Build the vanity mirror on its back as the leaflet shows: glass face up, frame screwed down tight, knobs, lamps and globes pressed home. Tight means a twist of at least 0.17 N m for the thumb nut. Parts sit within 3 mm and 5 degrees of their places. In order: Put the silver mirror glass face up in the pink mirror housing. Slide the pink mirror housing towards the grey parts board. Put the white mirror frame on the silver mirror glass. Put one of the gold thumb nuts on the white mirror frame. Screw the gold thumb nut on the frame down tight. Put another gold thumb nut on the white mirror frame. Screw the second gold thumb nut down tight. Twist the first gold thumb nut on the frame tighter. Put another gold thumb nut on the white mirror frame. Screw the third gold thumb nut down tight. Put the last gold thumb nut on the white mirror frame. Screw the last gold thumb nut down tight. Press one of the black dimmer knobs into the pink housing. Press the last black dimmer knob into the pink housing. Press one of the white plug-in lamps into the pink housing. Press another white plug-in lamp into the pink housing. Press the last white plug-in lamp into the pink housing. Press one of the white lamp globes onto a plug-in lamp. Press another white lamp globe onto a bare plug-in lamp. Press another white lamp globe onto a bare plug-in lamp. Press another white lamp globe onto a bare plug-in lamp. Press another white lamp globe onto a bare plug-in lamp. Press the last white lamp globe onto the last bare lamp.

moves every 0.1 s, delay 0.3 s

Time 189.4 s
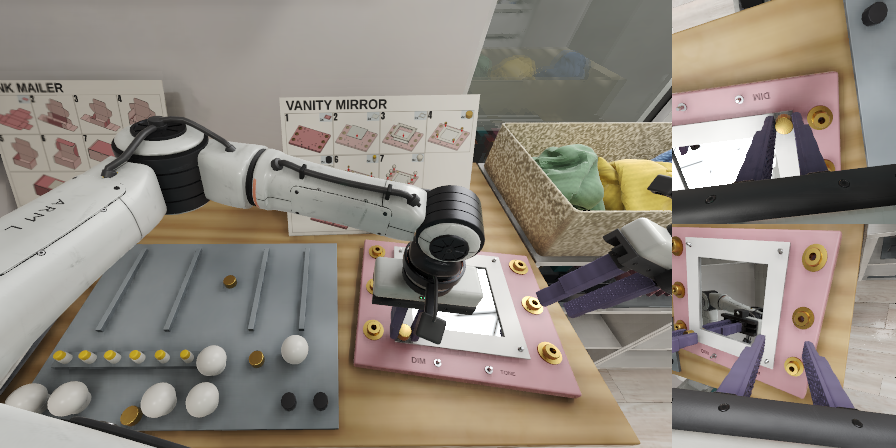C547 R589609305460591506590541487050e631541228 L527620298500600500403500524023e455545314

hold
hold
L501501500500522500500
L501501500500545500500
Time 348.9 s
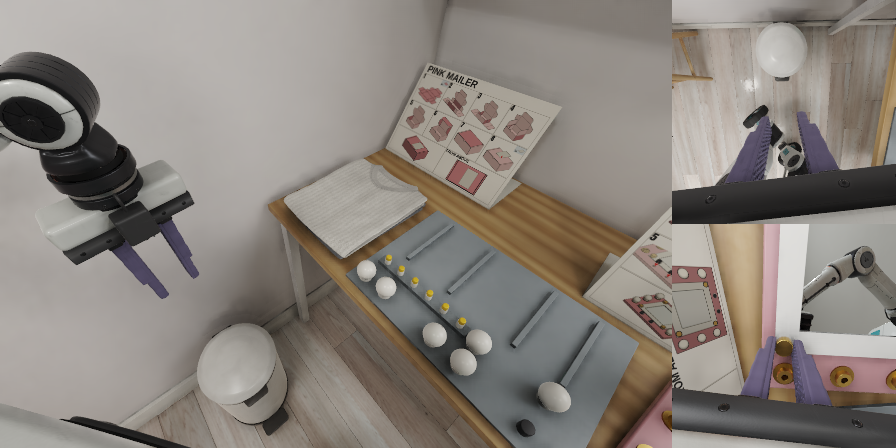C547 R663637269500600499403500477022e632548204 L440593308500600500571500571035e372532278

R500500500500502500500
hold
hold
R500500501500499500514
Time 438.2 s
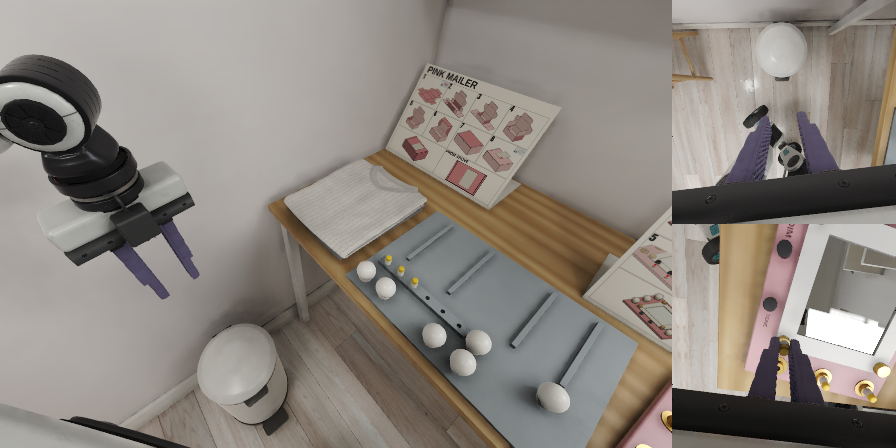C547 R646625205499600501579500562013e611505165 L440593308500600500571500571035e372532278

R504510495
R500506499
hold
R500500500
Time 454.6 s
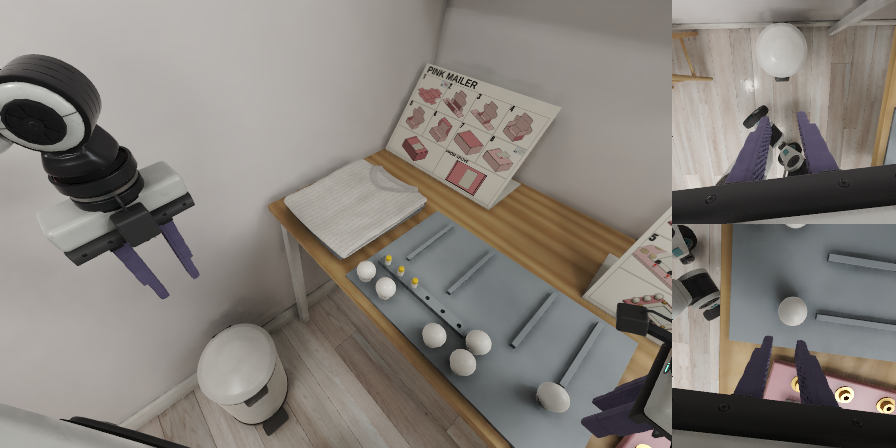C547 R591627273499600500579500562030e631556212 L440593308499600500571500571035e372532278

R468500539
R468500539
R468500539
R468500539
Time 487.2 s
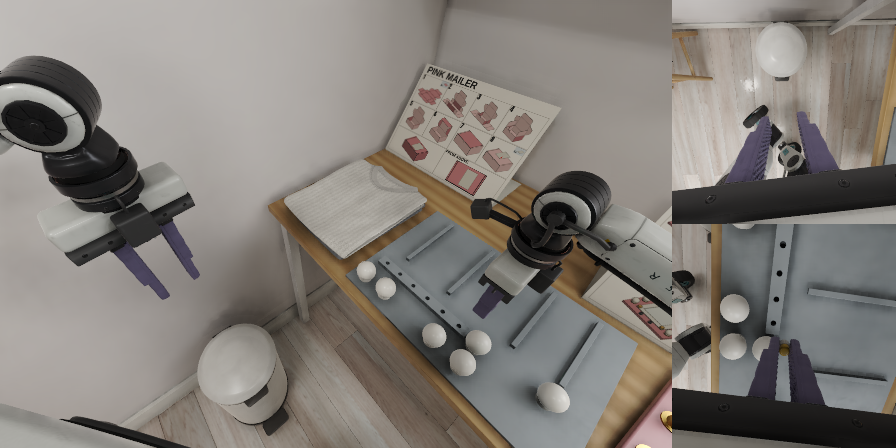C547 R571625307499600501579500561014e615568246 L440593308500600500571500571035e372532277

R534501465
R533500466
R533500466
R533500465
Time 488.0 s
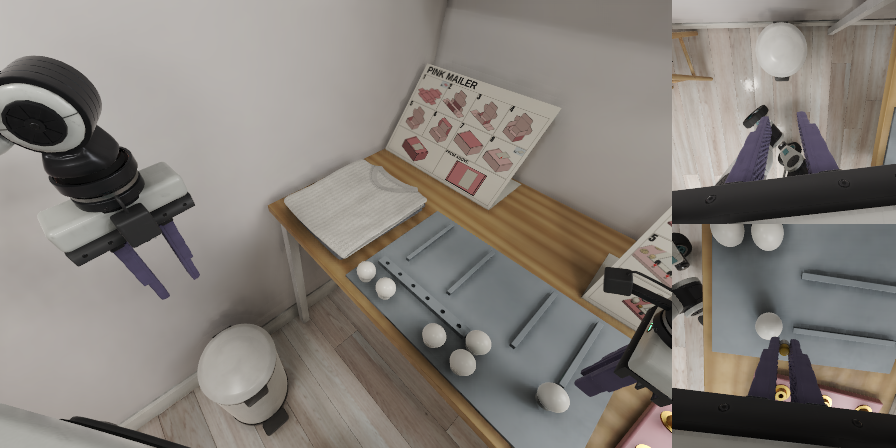C547 R600625276499600501579500561013e632550207 L440593308500600500571500571035e372532278

R529503468
R524506474
R514509485
R505510495
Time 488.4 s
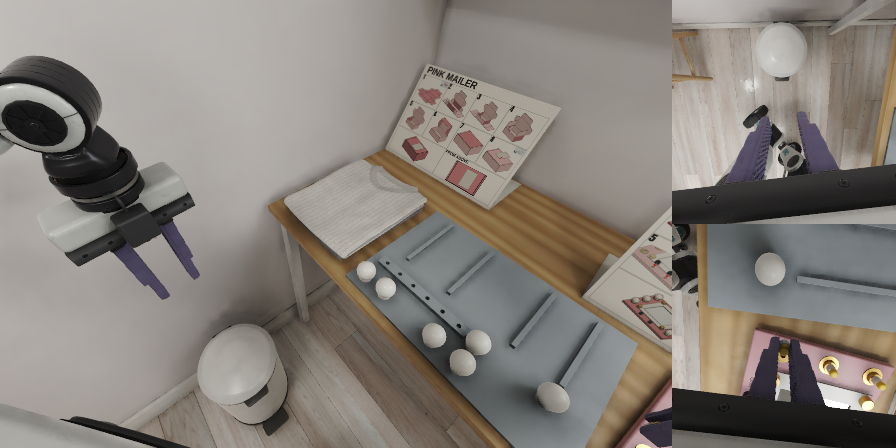C547 R614626261499600501579501561013e631534191 L440593308500600500571500571035e372532278

R501506500
hold
hold
R500503500
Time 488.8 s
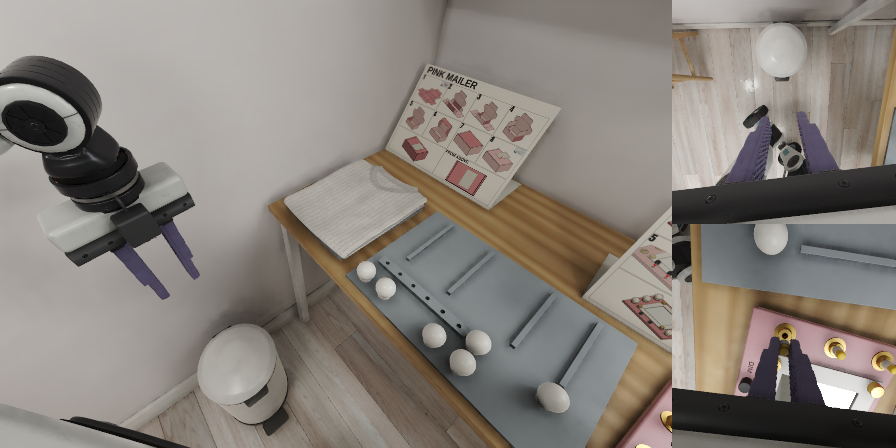C547 R618629257499600500579501561013e630531189 L440593308499600500571500571035e372532277

R500506501
R500509501
R500511501
R499510501
R500508501
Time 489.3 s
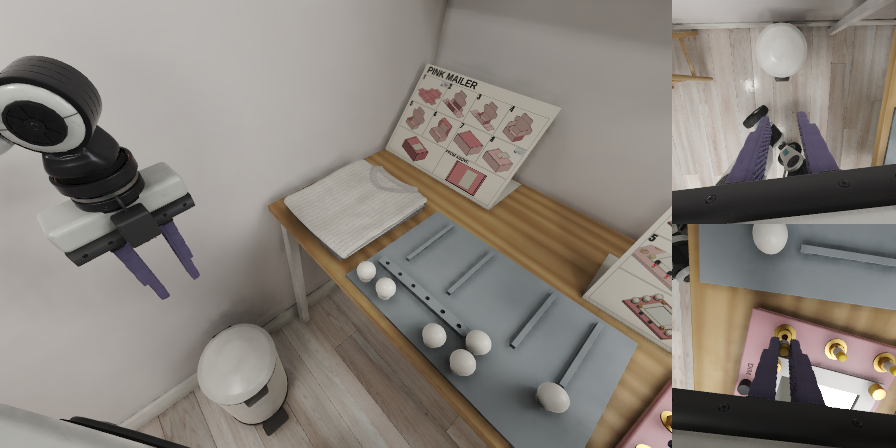C547 R618631257499600500579501561013e631532190 L440593308499600500571500571035e372532278

R501506500
R500505500
R500504500
R500503500
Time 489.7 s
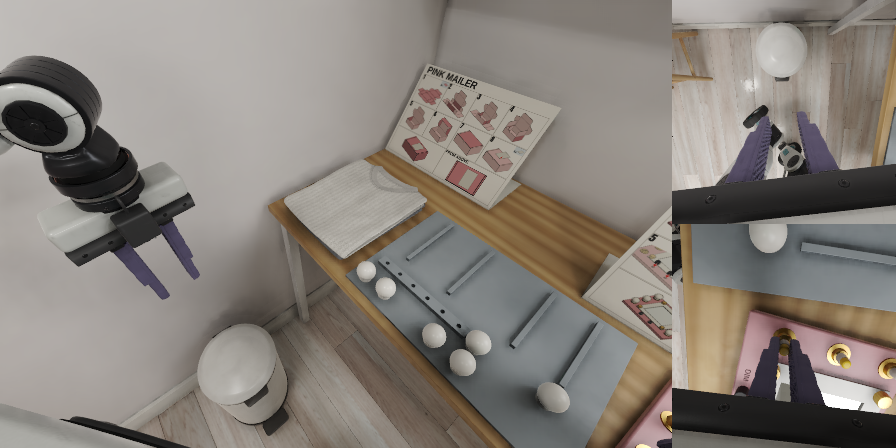C547 R618635257499600500579501561013e631534191 L440593308499600500571500571035e372532278

hold
hold
hold
R500501500
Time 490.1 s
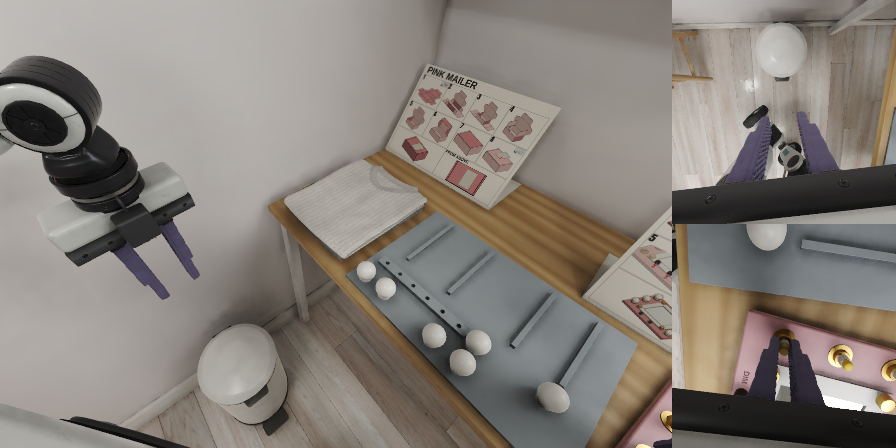C547 R618637257499600500579501561013e631535191 L440593308499600500571500571035e372532278

R500502500
R500503500
R500504500
R500505501
R500505501
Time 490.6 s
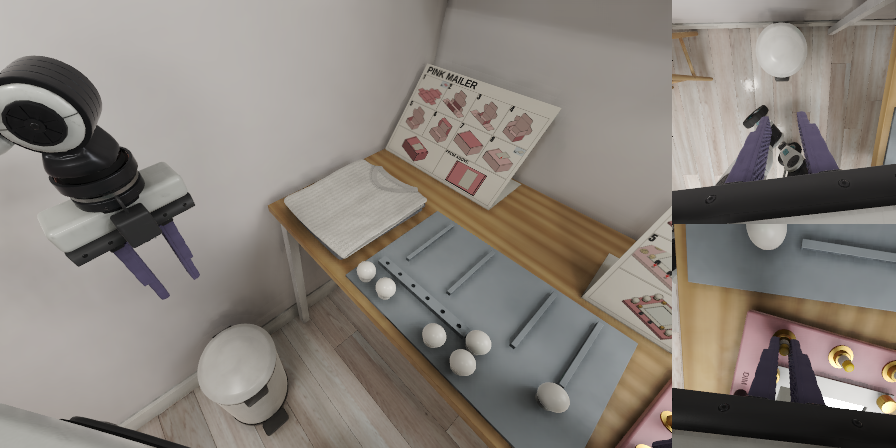C547 R618637257499600500579501561013e631535192 L440593308499600500571500571035e372532278

R500506501
R500507501
hold
hold
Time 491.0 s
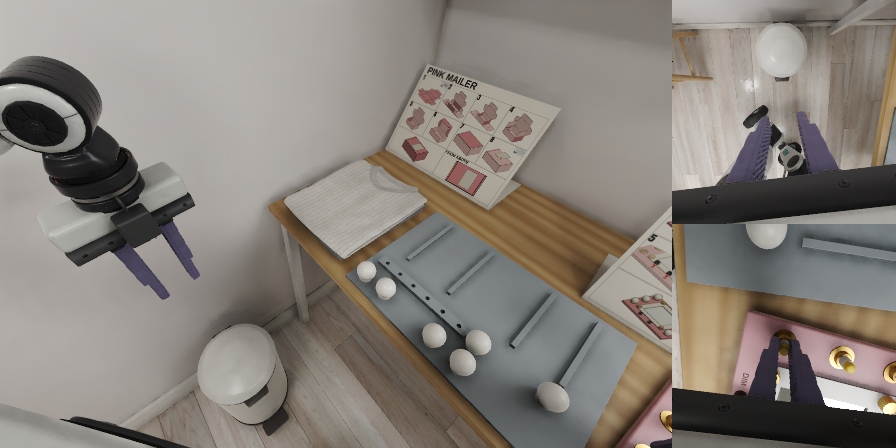C547 R618638258499600500579500561013e632536192 L440593308500600500571500571035e372532278

R500506501
R500504501
R500503501
R499502501
R499501501
hold
R500500501
hold
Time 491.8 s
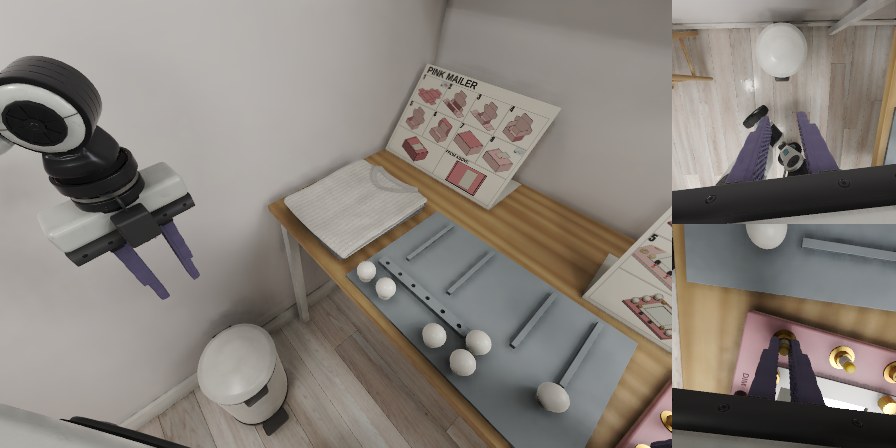C547 R618638257499600500579500561013e631535192 L440593308499600500571500571035e372532278

hold
R500499501
hold
hold
R499499501500500499517
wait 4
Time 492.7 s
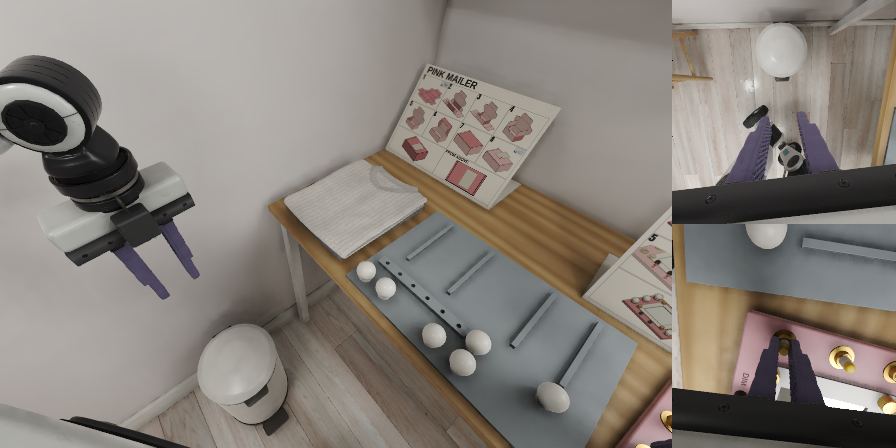C547 R618638257500600500579500561013e631535192 L440593308499600500571500571035e372532278

R500500499
R501497499
R500491499
R499484500
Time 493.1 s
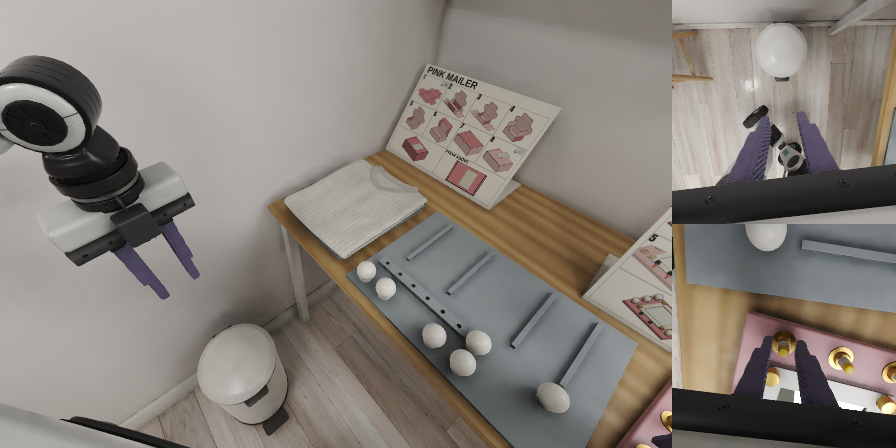C547 R618638258500600500579500561030e631536192 L440593308499600500571500571035e372532278

R499479501
R492479506500500500513
R479485515
R468493523500500501529
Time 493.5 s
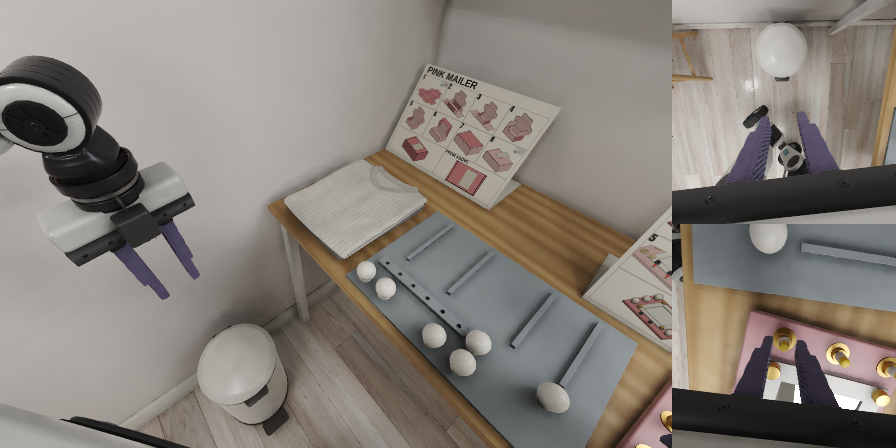C547 R618632258500600500579500561030e631533191 L440593308499600500571500571035e372532278

R463498527
R461501528
R461502528
R467505524
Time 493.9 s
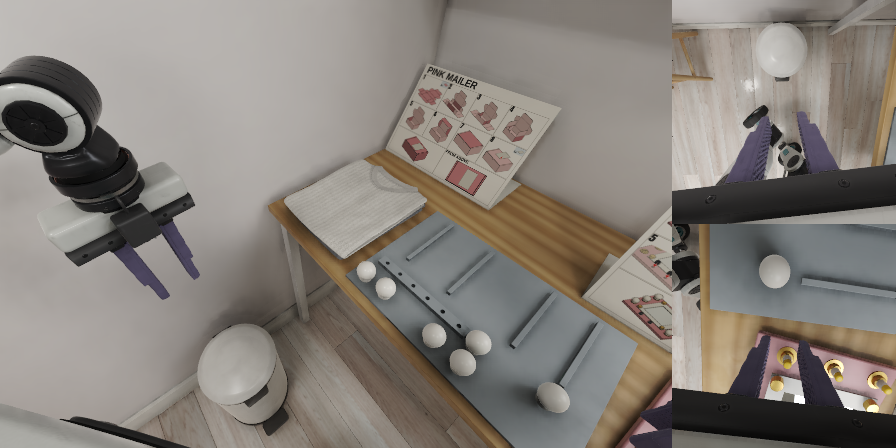C547 R605627267499600501579500561058e632542198 L440593308499600500571500571035e372532278

R477512517
R487517509
R495517502
R499516500
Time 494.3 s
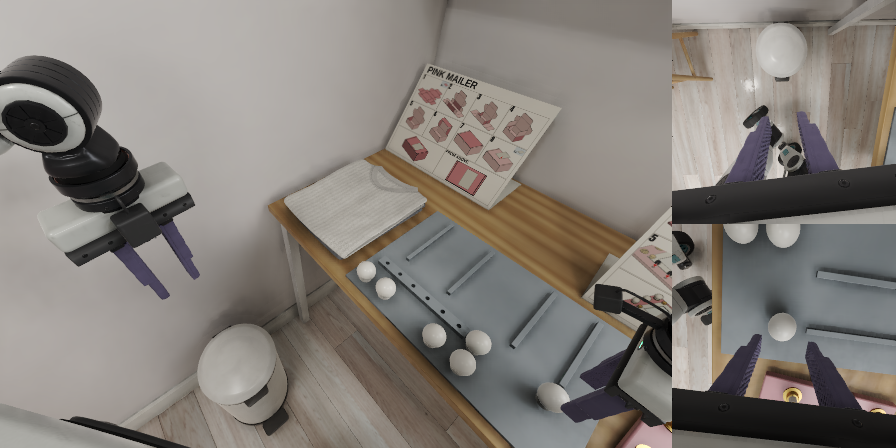C547 R591630277499600501579500561059e630558212 L440593308499600500571500571035e372532278

R500515500
R501513500
R500510500
R500506500
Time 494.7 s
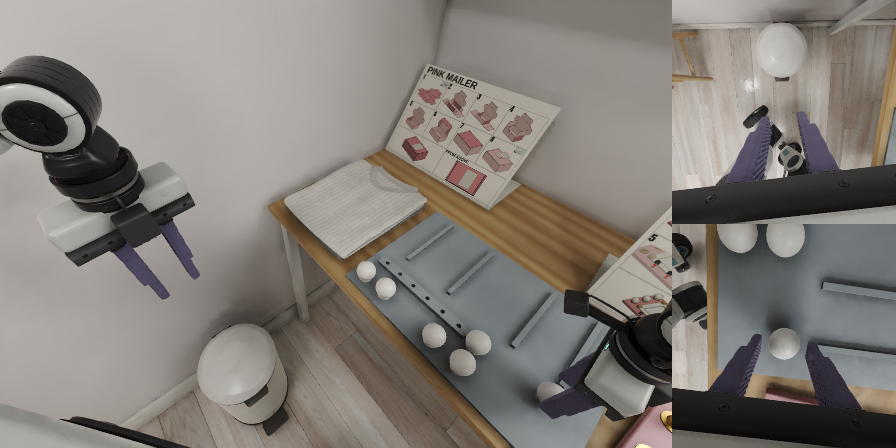C547 R590637278499600500579500561059e629561214 L440593308499600500571500571035e372532278

hold
hold
R500500500
hold
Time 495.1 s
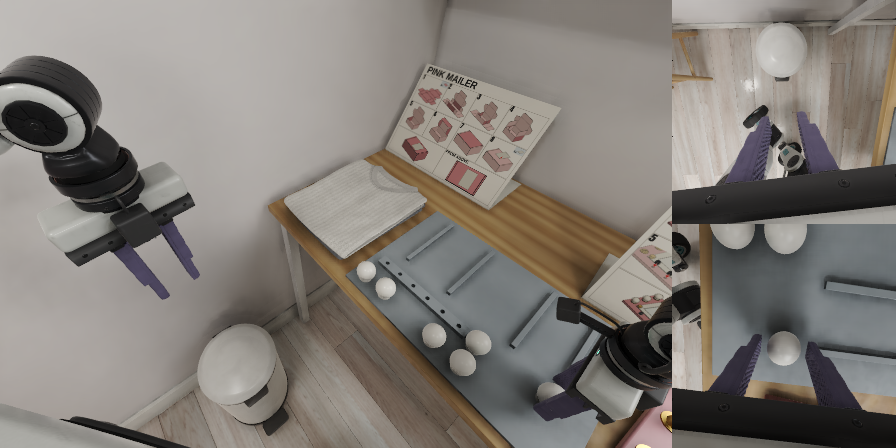C547 R590640278499600501579500561059e628562213 L440593308499600500571500571035e372532278

R500501500500500500497
R500502500500500500507
R500503500500500500490
R500503500500500500496
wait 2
R500500500500499500497
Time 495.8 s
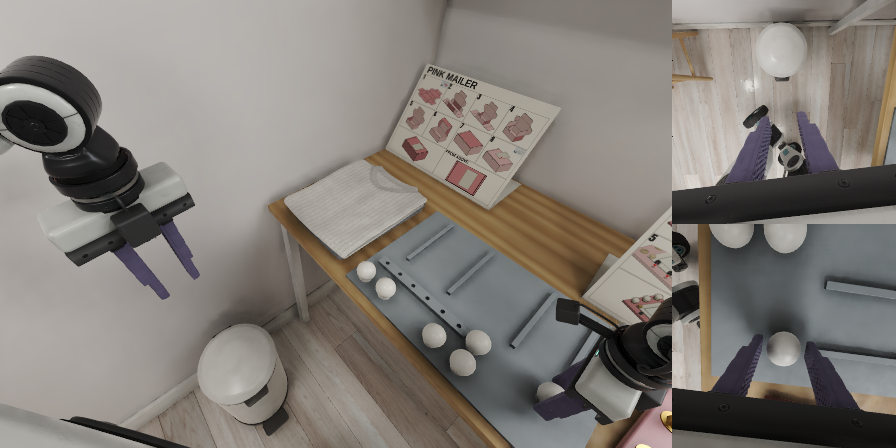C547 R590641278499600501579500561056e628562213 L440593308499600500571500571035e372532278

hold
hold
hold
R500500500500501500496
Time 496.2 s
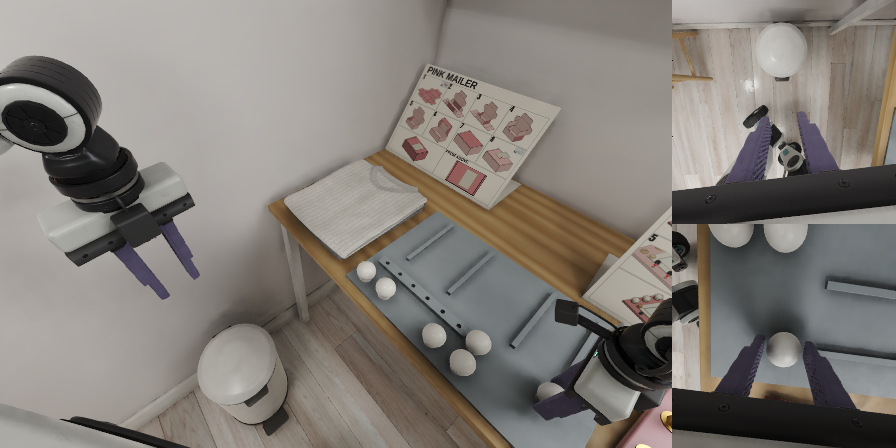C547 R590641278499600501579500562052e628563213 L440593308499600500571500571035e372532278

hold
hold
R500500500500500500460
R500500500500499500460
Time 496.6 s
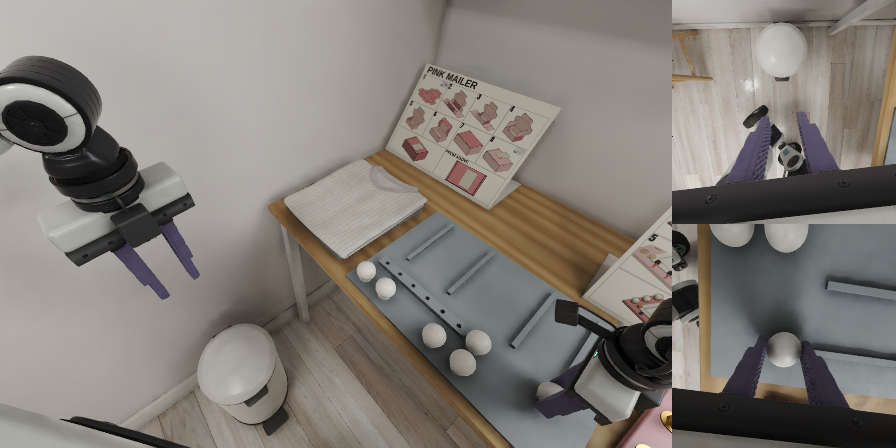C547 R590641278499600501579500561044e628563213 L440593308499600500571500571035e372532278

R500500500500499500490
R500500500500500500490
R500500500500501500490
hold
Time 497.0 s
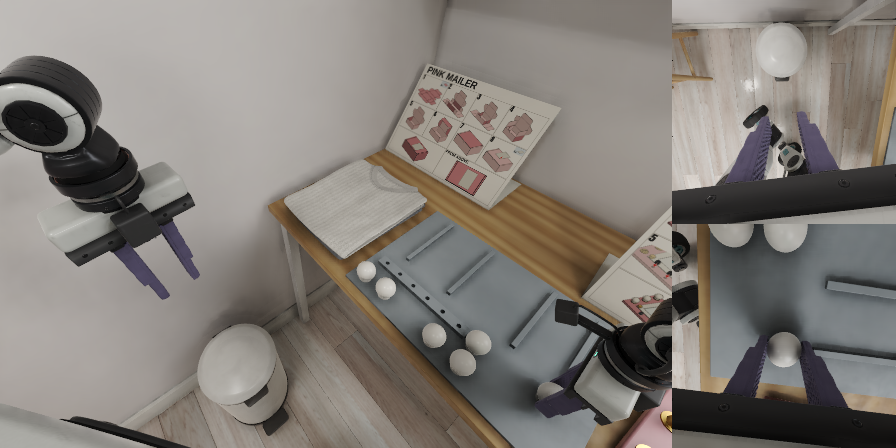C547 R590641278499600501578500562042e628563213 L440593308499600500571500571035e372532278

hold
hold
hold
R500494500
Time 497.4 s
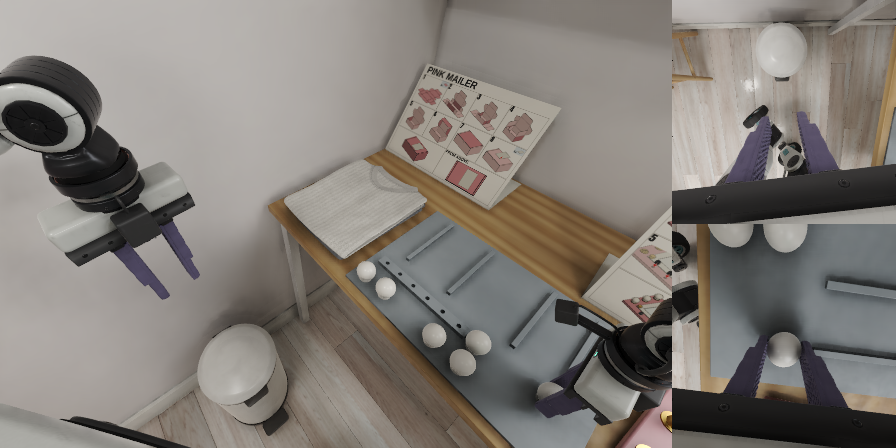C547 R590641278499600501579500561042e628563213 L440593308499600500571500571035e372532278

R500487500
R500479500
R501474500
R501472499
R504474498
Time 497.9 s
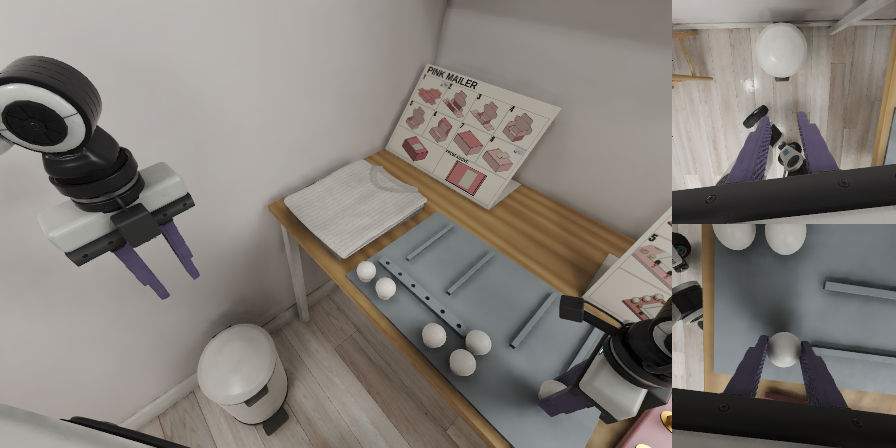C547 R590636278499600501579500561042e629561213 L440593308499600500571500571035e372532278

R515479491
R527484483
R536492478
R542497476
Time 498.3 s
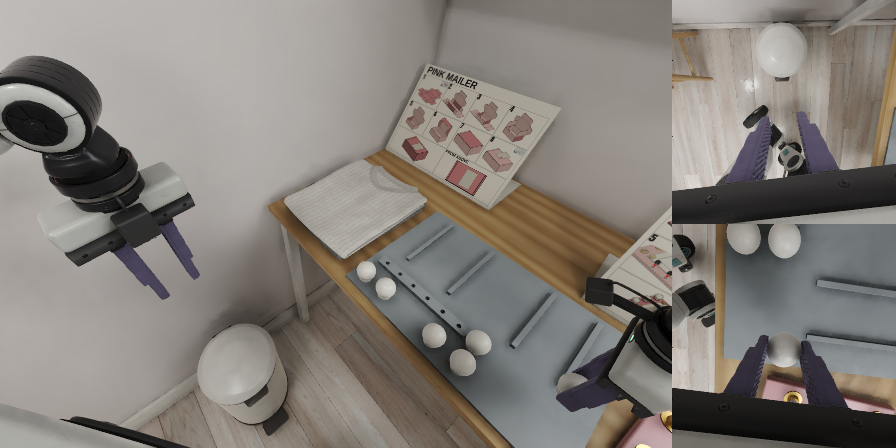C547 R593624276499600501579500561042e631555210 L440593308500600500571500571035e372532277

R544500475
R543500475
R543500475e494468474
R543499475
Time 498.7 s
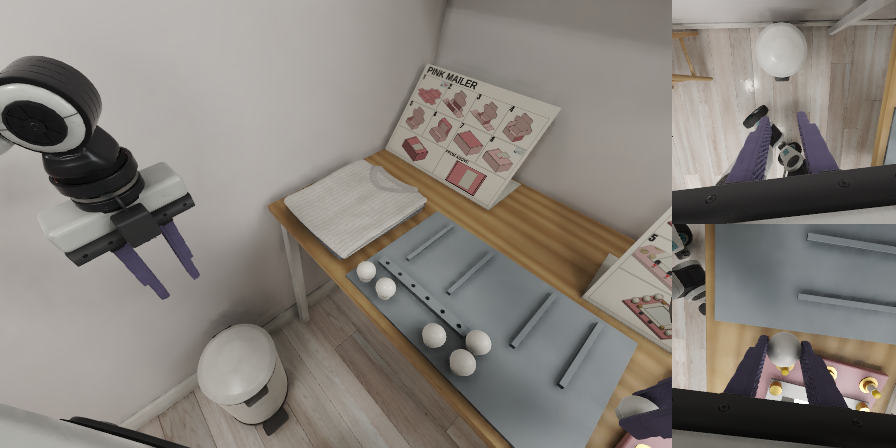C547 R611622266499600501579500561042e632538195 L440593308500600500571500571035e372532278

R544500474500500499500
R544501473
R544500475
R544500475
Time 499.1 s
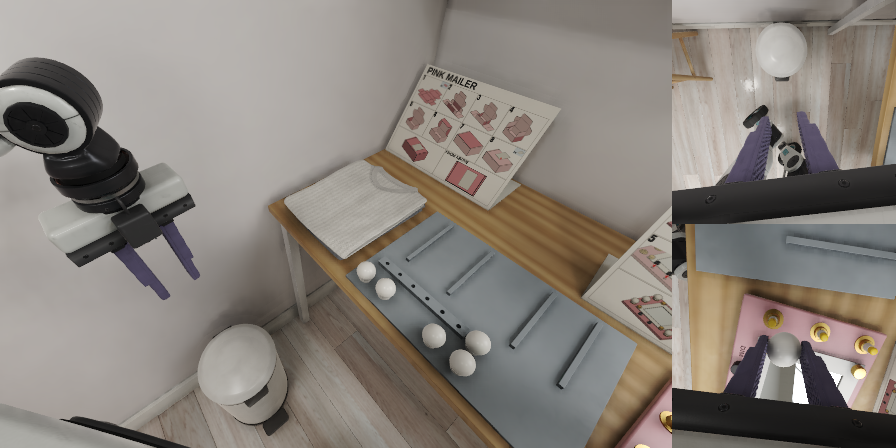C547 R627622256499600501579500561042e629528186 L440594308500600500571500571035e372532278

R544501474
R544500473
R543500474
R543500475
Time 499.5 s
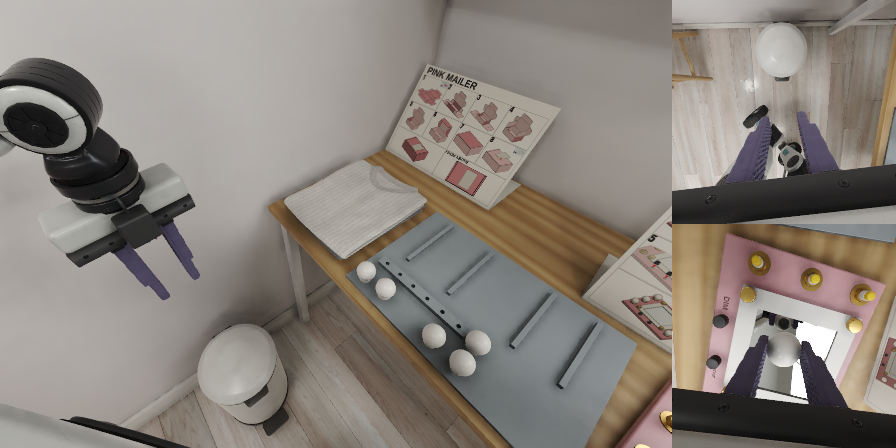C547 R649623242499600501579500561042e626519180 L440594308500600500571500571035e372532277

R543500475
R543500474
R543500474
R543501475
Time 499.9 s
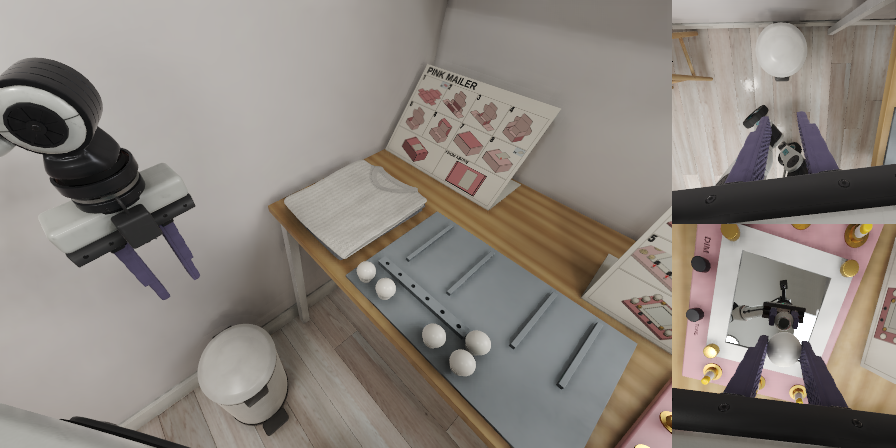C547 R666623232499600501579500561042e625519179 L440594308500600500571500571035e372532277

R540503476
R534505480
R521508488
R508510496
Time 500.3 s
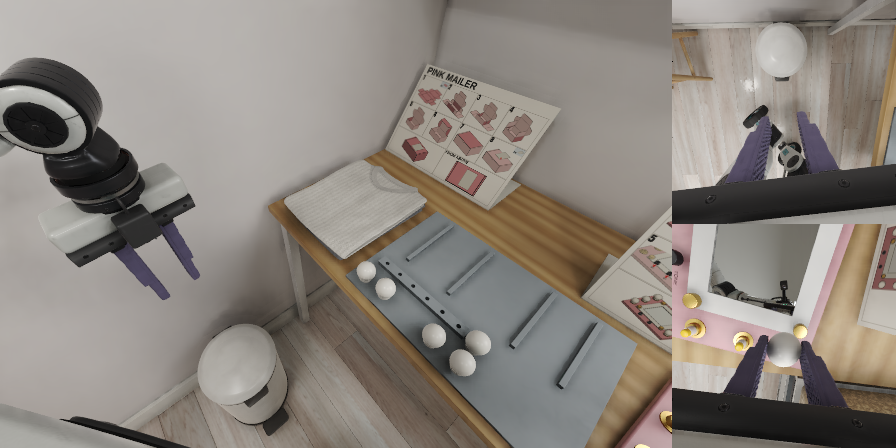C547 R685623220499600501579500561042e627524182 L440594308500600500571500571035e372532277

hold
R500502500
hold
hold
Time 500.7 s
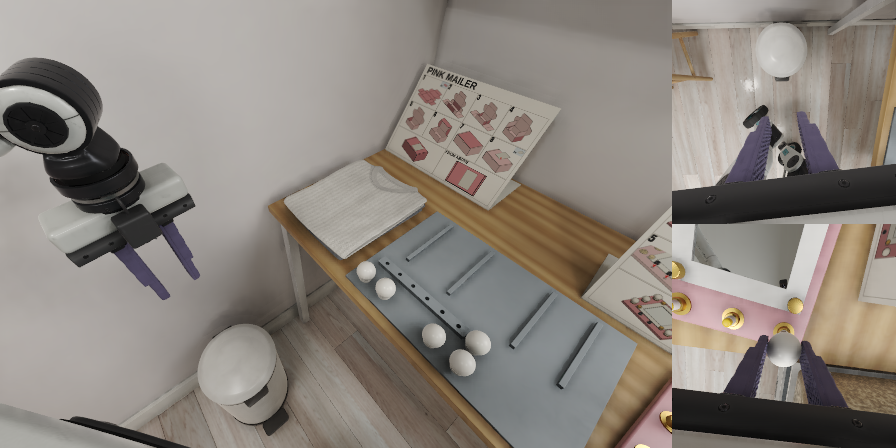C547 R692627216500600501579500561042e629530186 L440594308500600500571500571035e372532277

R499502501
R499505501
R499508500
R500510500
R500511500
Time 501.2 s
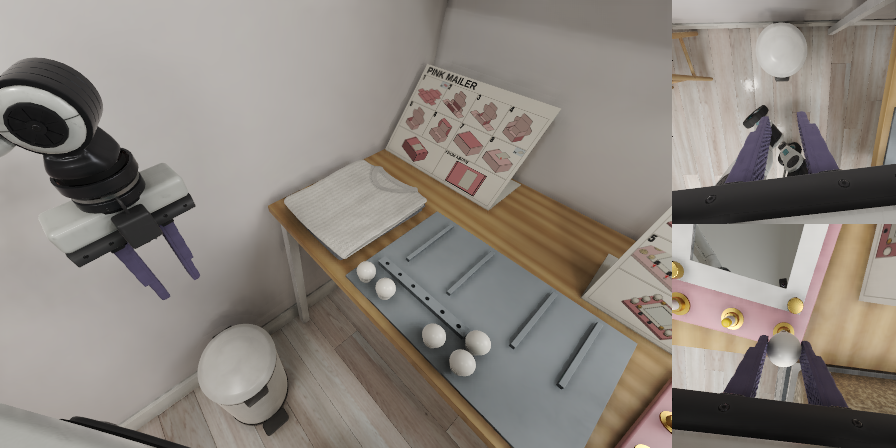C547 R692627216500600501579500561042e630530186 L440594308499600500571500571035e372532278

R499511500
R499509500
R500507500500499500500
R500506500
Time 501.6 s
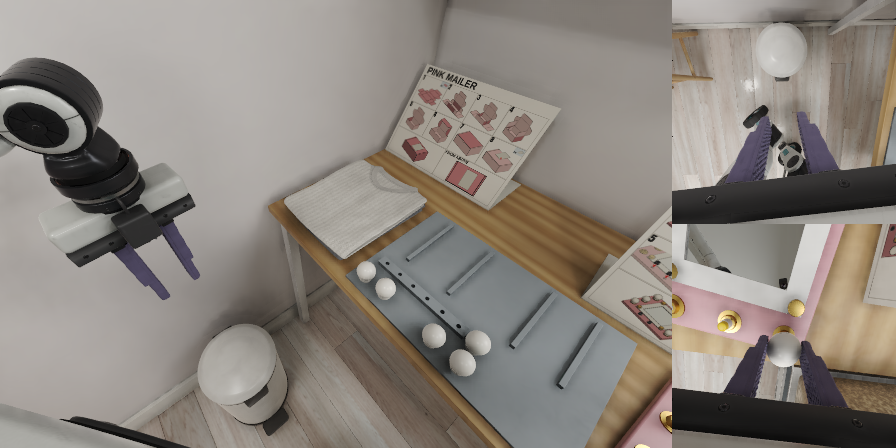C547 R692632216500600501579500561042e630532188 L440594308499600500571500571035e372532278

R500505500500500500500
R500504500
hold
R500501501
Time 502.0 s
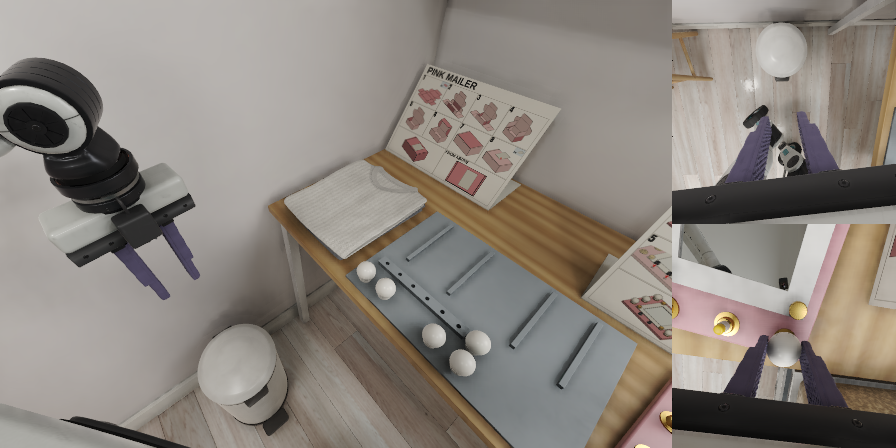C547 R692635216500600501578500562042e630533189 L440594308499600500571500571035e372532278

hold
hold
R500501500
R500502500
R500503500
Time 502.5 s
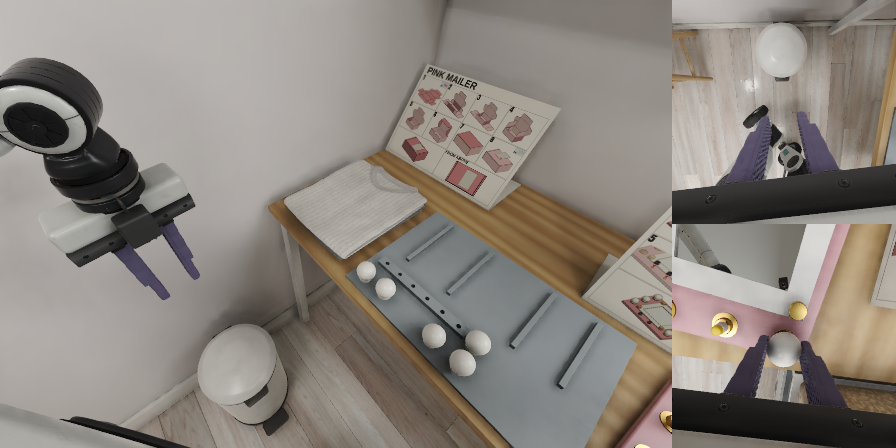C547 R692636216500600500579500562042e631534189 L440594308499600500571500571035e372532278

R500505500
R500505500
R500504500
R500504500
R500506500
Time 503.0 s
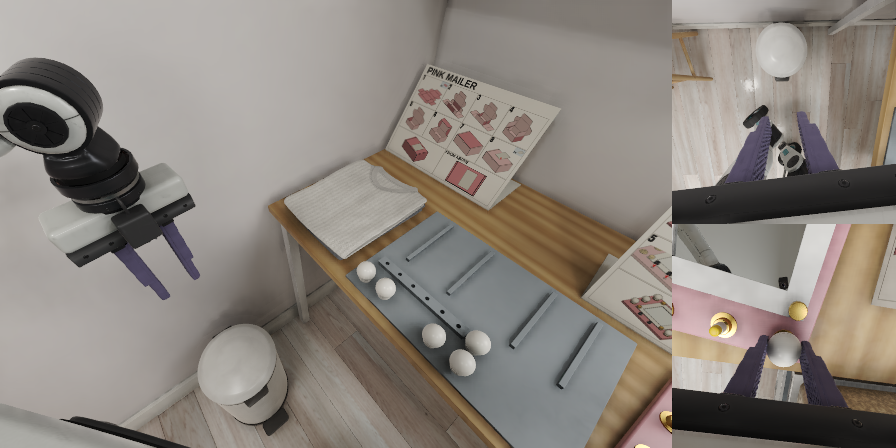C547 R692637216500600500578500562042e631535190 L440594308499600500571500571035e372532278

R500507500
hold
hold
R500506500
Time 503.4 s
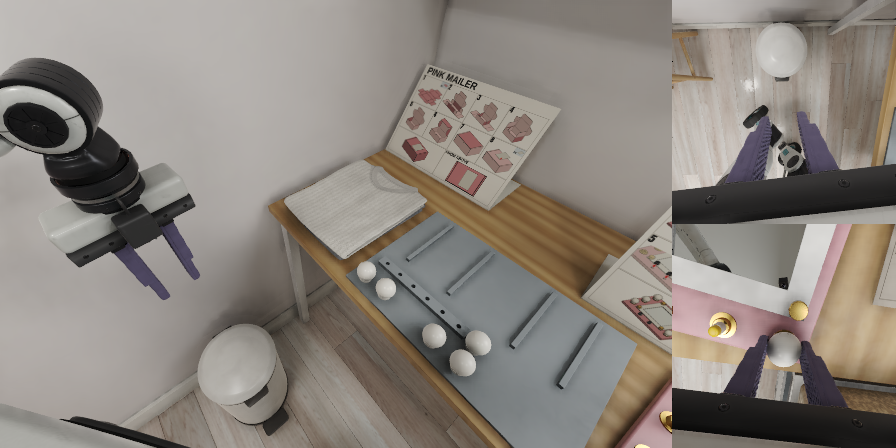C547 R692638216499600501579500562042e631536190 L440594308500600500571500571035e372532278

R500505500
R500503500
R500502500
R500501500
hold
R500500500
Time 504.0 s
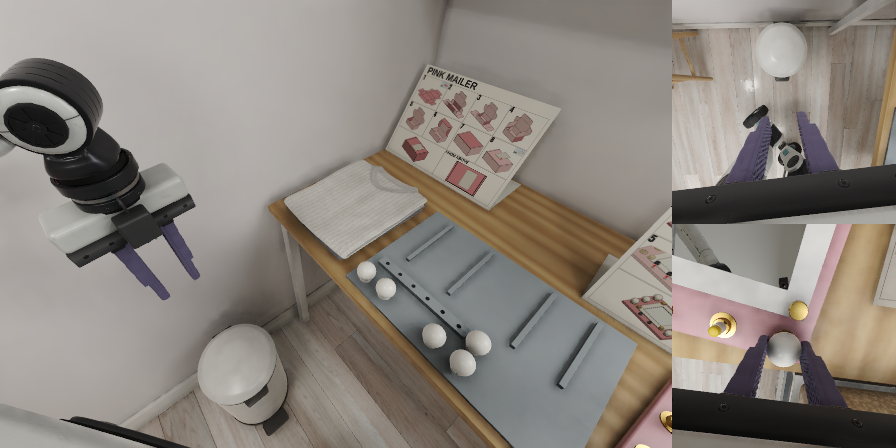C547 R692638216499600500579500562042e631535190 L440594308500600500571500571035e372532278

hold
hold
R500499500
hold
hold
R500499500500500500515
R500499500500500500514
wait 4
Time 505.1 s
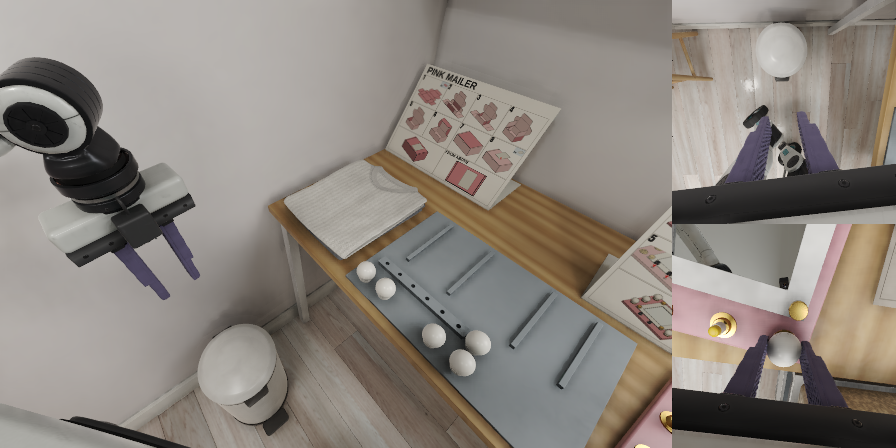C547 R692638216499600500579500562053e631535190 L440594308499600500571500571035e372532278

R500497500
R500491500
R500484500
R500478500
R496475503500501500500
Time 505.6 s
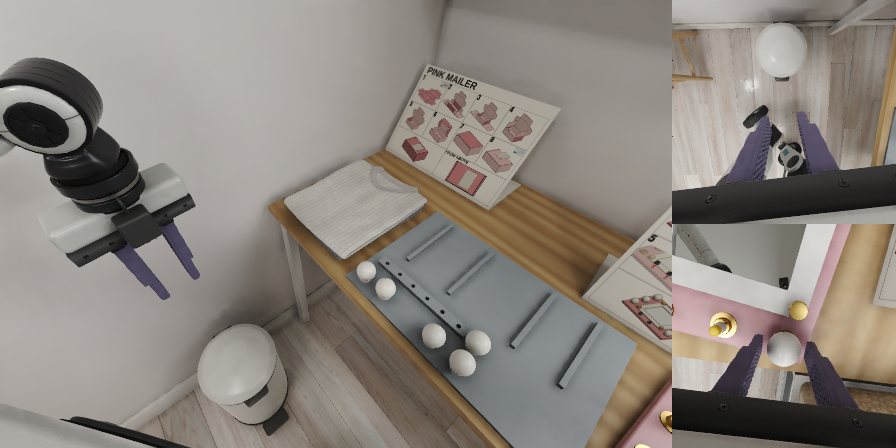C547 R692637216499600500579500562056e631535190 L440594308499600500571500571035e372532278

R490475507500502500500e495487487
R480482513500505500500
R468492520500508500500
R462499525500510500500
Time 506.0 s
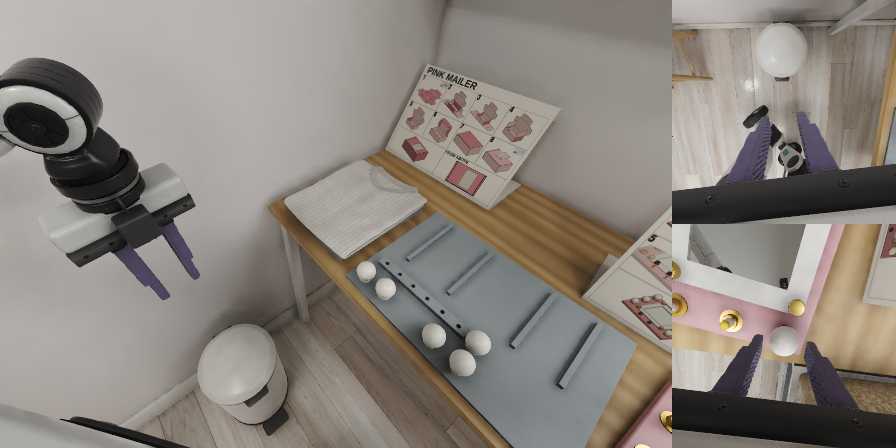C547 R691626217500600500579500561056e629528185 L440594308499600500571500571035e372532278

R460501527500510501500
R460501527500510501505
R460501526500511501500
R460500526501511501500
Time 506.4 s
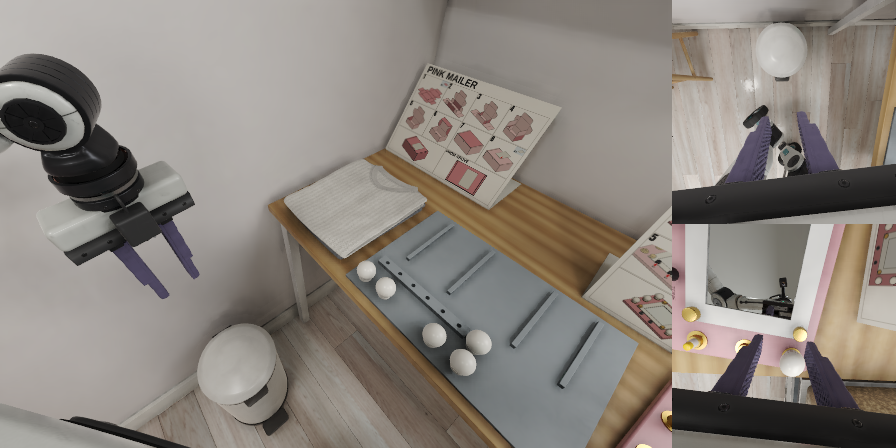C547 R679622225500600500585500552056e627522181 L440593308499600500571500571035e372532278

R460499526501510501500e500502500
R460500527500510501497
R459501527500510501500
R459501527500511500500
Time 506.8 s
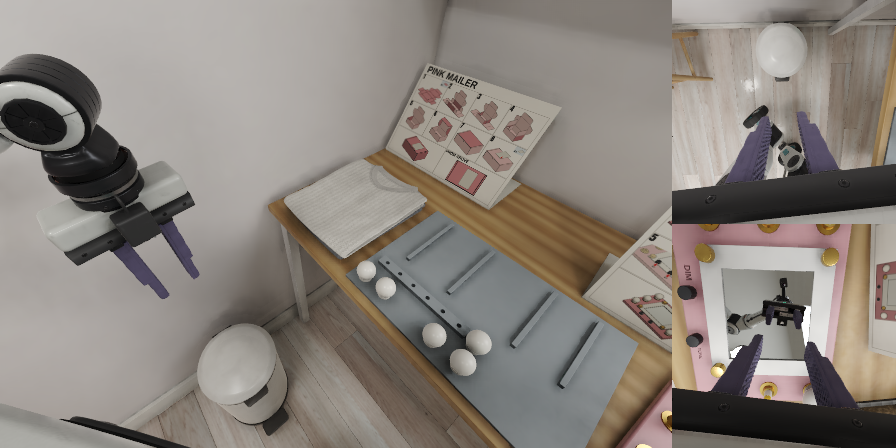C547 R659623238500600500593500536061e626519181 L440593308499600500571500571035e372532278

R459500526500511500500
R460500526500510501500
R460501526501510501500
R460501527501511500500
